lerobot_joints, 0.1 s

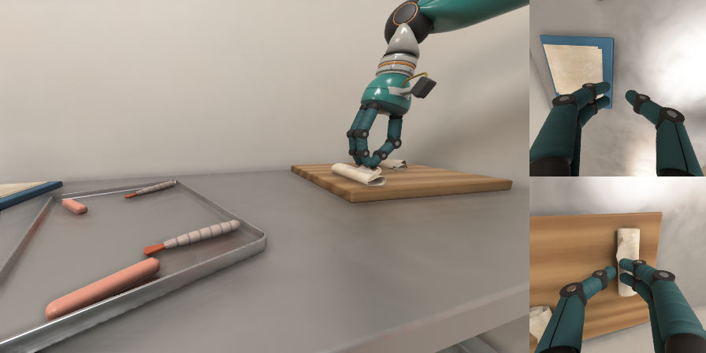R joints 128 95 -103 102 116 -74 -57, 496 -338 907, 2 22 -98, 9 97 22, 4, tips 0 -11 146, 12 10 147, -12 10 147. L joints 112 93 -75 114 96 -81 47, 507 312 934, 21 0 -98, -98 1 -21, 21, tips 0 20 145, 12 -19 147, -12 -18 147. Torso joints 380. Base. Head -18 12. Camera 183 -29 956, 93 -30 -21, -31 -95 0
{"right_j1.pos": 127.7, "right_j2.pos": 95.1, "right_j3.pos": -102.6, "right_j4.pos": 102.2, "right_j5.pos": 116.2, "right_j6.pos": -73.6, "right_j7.pos": -56.8, "right_grip.pos": 3, "right_thumb_x.pos": 0.0, "right_thumb_y.pos": -11.0, "right_thumb_z.pos": 145.9, "right_index_x.pos": 11.5, "right_index_y.pos": 10.0, "right_index_z.pos": 146.7, "right_middle_x.pos": -11.5, "right_middle_y.pos": 9.9, "right_middle_z.pos": 147.0, "left_j1.pos": 112.4, "left_j2.pos": 92.9, "left_j3.pos": -75.2, "left_j4.pos": 114.2, "left_j5.pos": 95.9, "left_j6.pos": -81.3, "left_j7.pos": 47.3, "left_grip.pos": 17, "left_thumb_x.pos": 0.0, "left_thumb_y.pos": 19.5, "left_thumb_z.pos": 145.4, "left_index_x.pos": 11.5, "left_index_y.pos": -18.6, "left_index_z.pos": 146.9, "left_middle_x.pos": -11.5, "left_middle_y.pos": -18.3, "left_middle_z.pos": 146.9, "t1.pos": 379.6, "forward.pos": 0.0, "left.pos": 0.0, "turn_left.pos": 0.0, "pan.pos": -17.9, "tilt.pos": 12.0}

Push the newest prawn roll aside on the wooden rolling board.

{"right_j1.pos": 128.6, "right_j2.pos": 93.9, "right_j3.pos": -102.4, "right_j4.pos": 103.0, "right_j5.pos": 113.7, "right_j6.pos": -75.2, "right_j7.pos": -53.5, "right_grip.pos": 3, "right_thumb_x.pos": 0.0, "right_thumb_y.pos": -11.0, "right_thumb_z.pos": 146.0, "right_index_x.pos": 11.5, "right_index_y.pos": 10.1, "right_index_z.pos": 146.6, "right_middle_x.pos": -11.5, "right_middle_y.pos": 10.1, "right_middle_z.pos": 147.0, "left_j1.pos": 112.4, "left_j2.pos": 92.9, "left_j3.pos": -75.2, "left_j4.pos": 114.2, "left_j5.pos": 95.9, "left_j6.pos": -81.3, "left_j7.pos": 47.3, "left_grip.pos": 17, "left_thumb_x.pos": 0.0, "left_thumb_y.pos": 19.2, "left_thumb_z.pos": 145.5, "left_index_x.pos": 11.5, "left_index_y.pos": -18.8, "left_index_z.pos": 147.1, "left_middle_x.pos": -11.5, "left_middle_y.pos": -18.4, "left_middle_z.pos": 146.9, "t1.pos": 379.9, "forward.pos": 0.1, "left.pos": -0.1, "turn_left.pos": 0.0, "pan.pos": -17.9, "tilt.pos": 12.0}
